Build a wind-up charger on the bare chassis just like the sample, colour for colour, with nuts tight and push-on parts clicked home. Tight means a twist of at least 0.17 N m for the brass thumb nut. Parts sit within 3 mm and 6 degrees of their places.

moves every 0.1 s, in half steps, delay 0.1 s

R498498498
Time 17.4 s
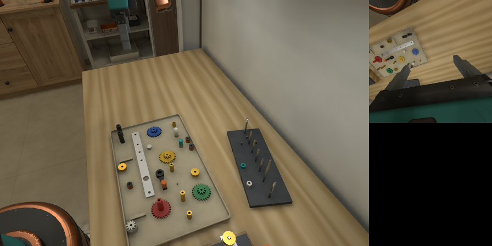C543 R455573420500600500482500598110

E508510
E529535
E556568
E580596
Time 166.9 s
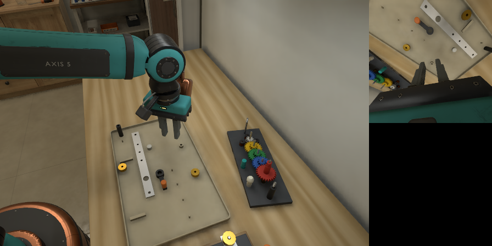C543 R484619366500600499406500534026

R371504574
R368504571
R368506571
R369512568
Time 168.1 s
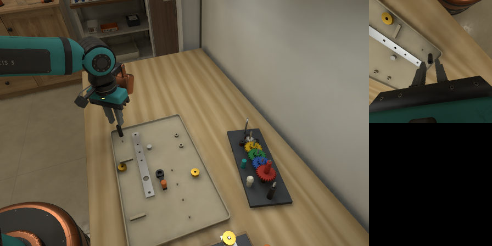C543 R440629390500600500406500534023

hold
hold
R499510498
R501522497
R501530497
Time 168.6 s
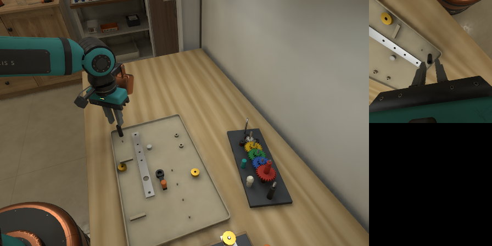C543 R440629390500600500406500534023

R502530499
R502524499
R502518499
hold
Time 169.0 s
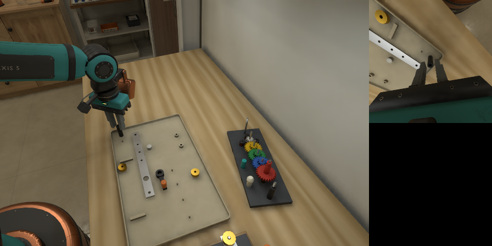C543 R440634390499600500406499534023

R499504498
hold
R497498499500500500477
hold
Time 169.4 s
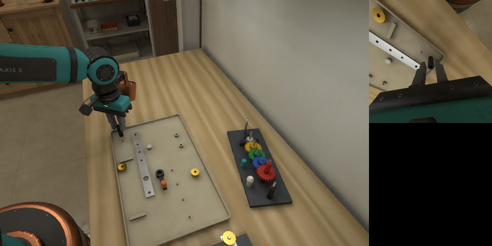C543 R441636390500600500406500534023

hold
hold
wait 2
R499482498
R502462499
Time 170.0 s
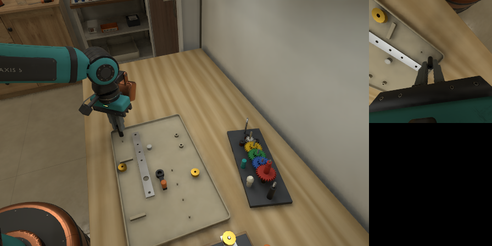C543 R440636390499600500406499534014

R515434499
R530416500
R561416497
R590426497
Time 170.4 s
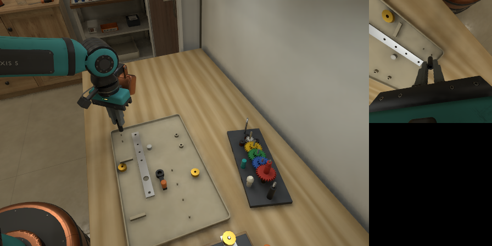C543 R443626390500600500406499534014

R618444496
R632458495
R638470495
R638478495
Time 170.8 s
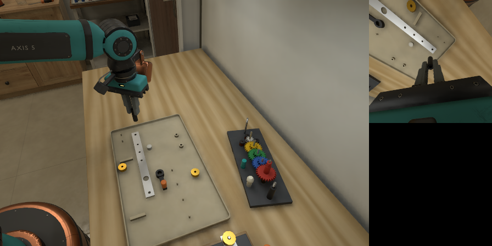C543 R459618390499600500406499534014

R642480492
R641482490
R643482489
R642482493
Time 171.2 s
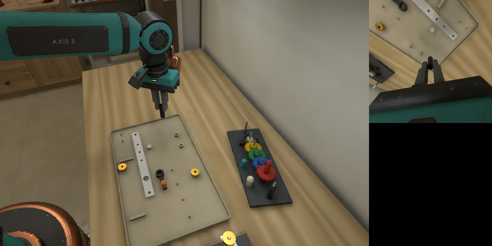C543 R484614389499600500406499534014

R642482494
R642482493
R643482491
R643482491
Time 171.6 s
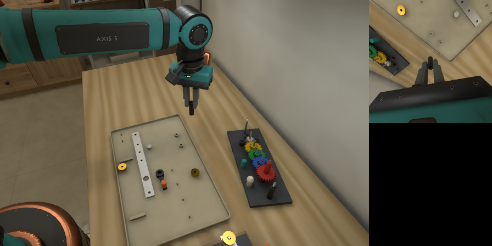C543 R504612388499600500406499534014

R642486492
R638492493
R629502492
R616514492
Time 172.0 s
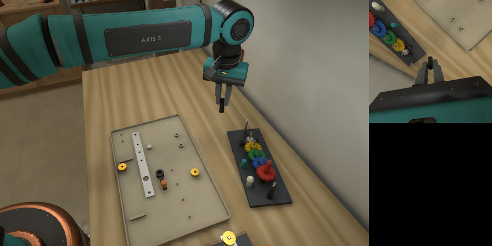C543 R530610387499600500406499534014

R586524492
R559530494
R532524495
hold
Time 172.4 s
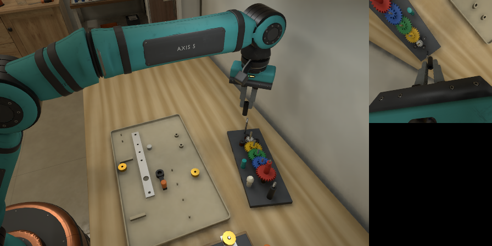C543 R543613386499600500406499534014

hold
hold
hold
R498500501
R498504501
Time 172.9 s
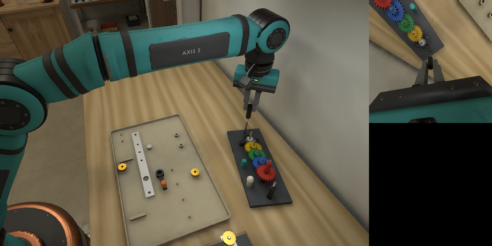C543 R545615386499600500406499534014

R496510501
R497512499
R497510499
hold
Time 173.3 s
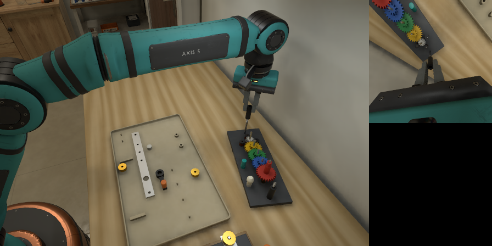C543 R545617386500600500406500534014

hold
hold
hold
R497512499
R497528499
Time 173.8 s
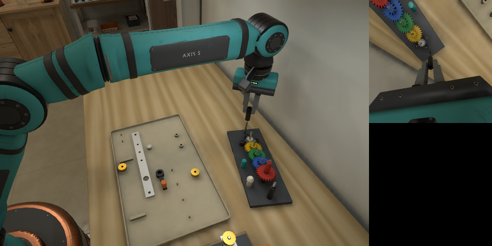C543 R545618386499600500406500534014

R499548498
R500558500
R498562501
R499560503
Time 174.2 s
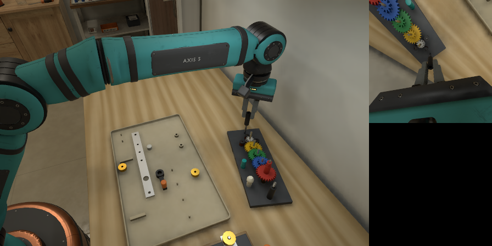C543 R545624386499600500406499534014

R499548503
R499534503
R499520503
hold
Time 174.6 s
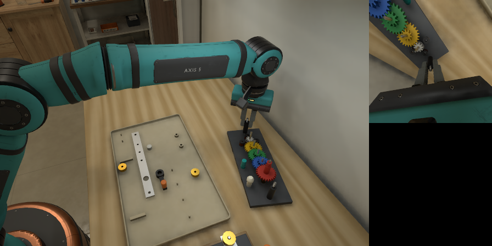C543 R545633386499600500406499534014

hold
hold
R499502503500500500514
R499502503500500500507
hold
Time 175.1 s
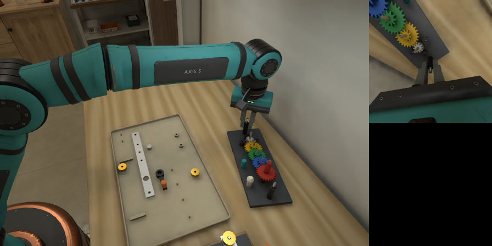C543 R545634386499600500406500534020

hold
hold
hold
hold
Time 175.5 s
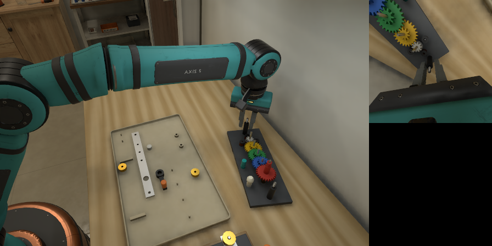C543 R545634387499600500406500534021

hold
hold
hold
R499496496
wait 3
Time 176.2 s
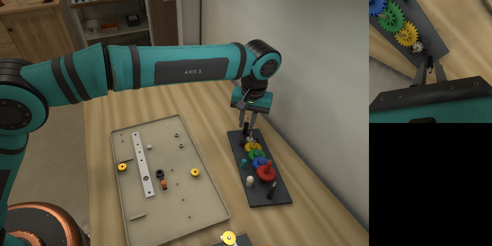C543 R545634387499600500406500534021

hold
R499480498
R499458498
R499428496
R488408491500498500500
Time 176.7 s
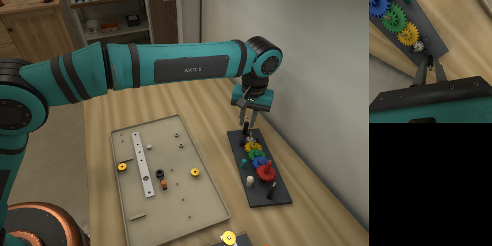C543 R545631387499600500406500534021

R455412482500492500500
R417428470500486500504
R385454461500478500500
R368476454500474500506
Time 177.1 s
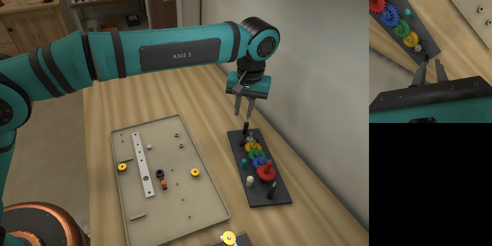C543 R538618384499600500404500529025

R363498450500470500500
R361512448500468500500
R359518449500468500500
R359518454500468500500
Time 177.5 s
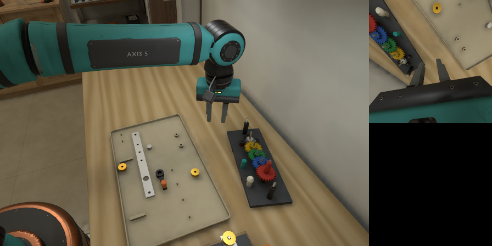C543 R516618376500600500401500513030

R358516456500468500500
R359514456500468502505
R359514455500468502500
R361516455500468502497
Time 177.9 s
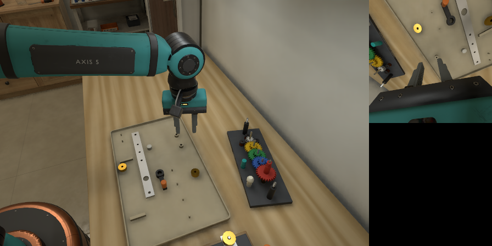C543 R494621369500600500400500495035

R364528459500468500500
R371544463500468500500
R390564468500472500500
R411578474500476502500
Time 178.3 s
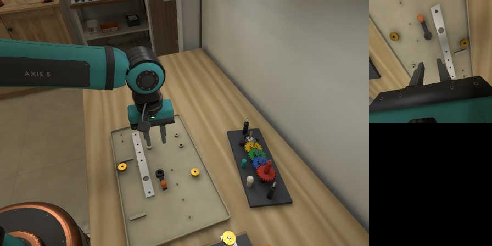C543 R473626363500600500403500478032

R441578481500484502500
R465566486
R481542492
R491520495
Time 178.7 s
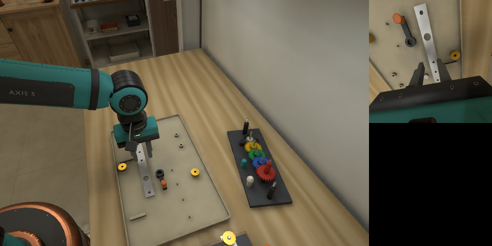C543 R464638360500600499405500469032

hold
hold
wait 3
R496510499
R494520498
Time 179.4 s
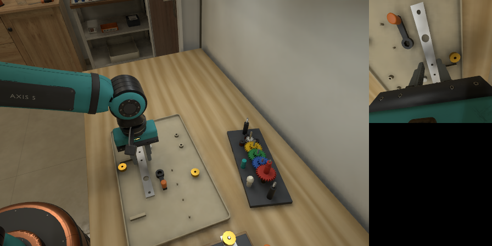C543 R463640360500600499405500469032

R493524496
R495518496
R497510497
hold
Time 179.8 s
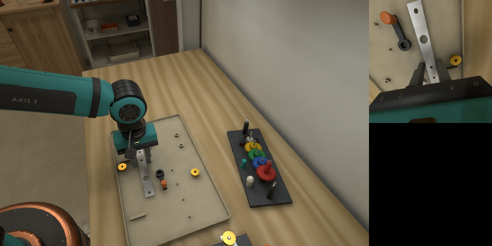C543 R463644359500600499405499469032

hold
R499498497500500500468
hold
R498498499
R498498499
hold
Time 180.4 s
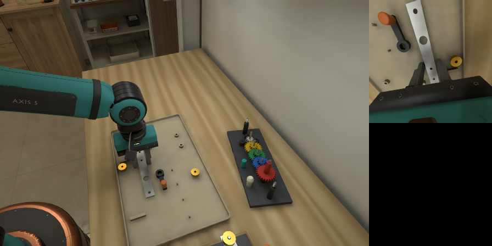C543 R463644359500600499405499469032

hold
hold
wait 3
R498482499
R502464501
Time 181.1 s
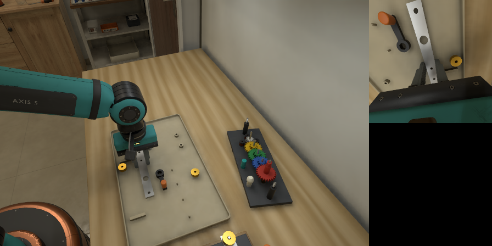C543 R463644359500600499405499469024

R518438497500502500500
R539420496500504500500
R567414494500506500500
R591418497500508500500
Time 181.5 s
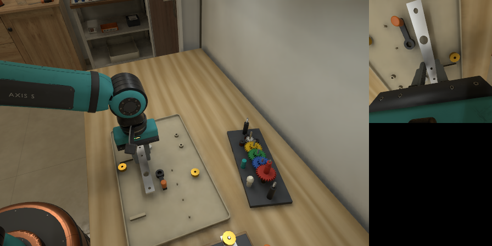C543 R466635359500600499405499470024

R608428495500510500500
R618438495500510500500
R627446492501510498500
R633452491501510498500
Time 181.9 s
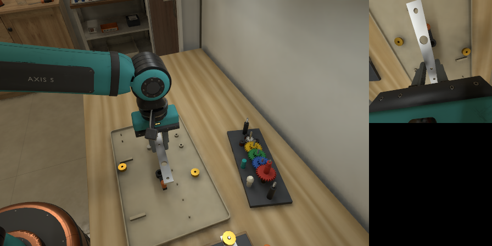C543 R481625358499600500403499474024

R636456493500512498500
R637460493500512498500
R637460493500510500500
R638460493500510500500
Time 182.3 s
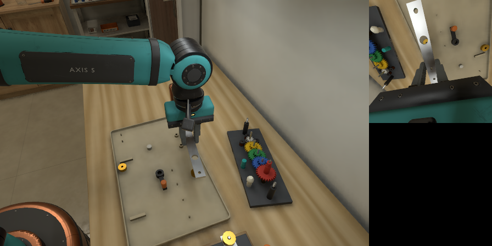C543 R502618357499600500402499481024

R638460489500510500500
R640462489500510498500
R641468489498510498500
R637480489498510498500
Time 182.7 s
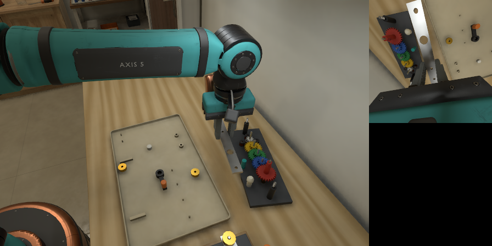C543 R525612356499600500401499486024

R616510489
R585540491
R551554495500502498500
R524552498
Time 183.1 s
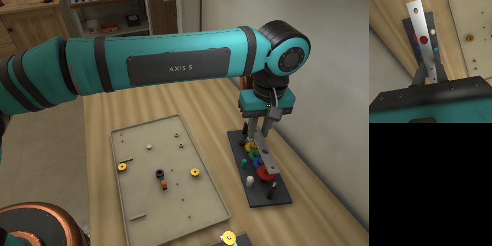C543 R544612355499600499400499490024

R508534501
hold
hold
hold
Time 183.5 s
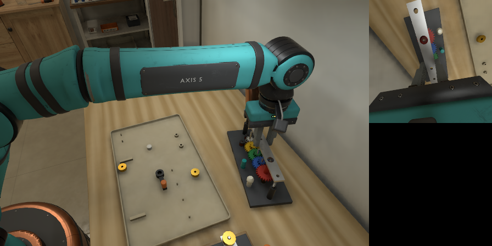C543 R548619354500600500400500491024

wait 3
R498498500
hold
hold
R498506500
R498512500
